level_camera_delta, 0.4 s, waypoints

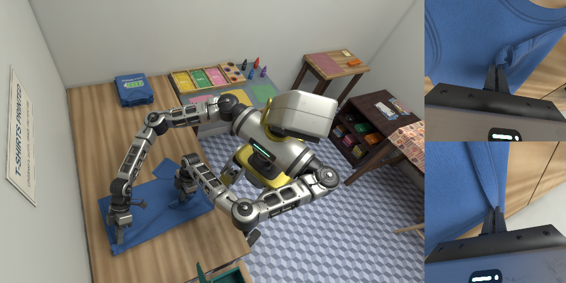R -206 1001 277, 1 75 -67, 57 -55 -61, 3. L 14 1000 467, -10 96 -26, 49 -18 -85, 4. Base. Camera 1028, 12 78 61, 99 -15 0

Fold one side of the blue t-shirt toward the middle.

R498500506516506508515 L496500506510502505512 B501500500
